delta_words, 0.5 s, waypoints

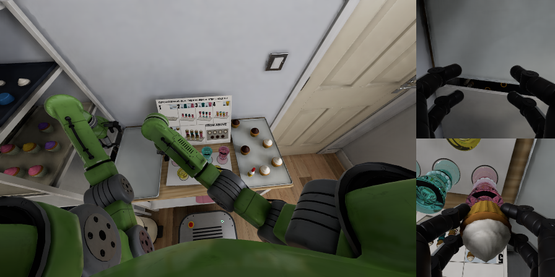R -185 610 337, -5 98 21, -97 0 -23, 34, tips 19 -25 146, 18 25 146, -18 25 146, -18 -25 146. L -448 554 366, -2 98 21, 9 21 -97, 57, tips 18 36 147, 18 -36 147, -18 -36 147, -18 36 147. Base. Camera 783, 0 84 55, 100 0 0

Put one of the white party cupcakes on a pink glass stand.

R right 2 down 5 tipaway 0 close 15t500505499i500492498m500493498r500509498 L right 0 close 1i500499499m500500500r500501500 B500500500
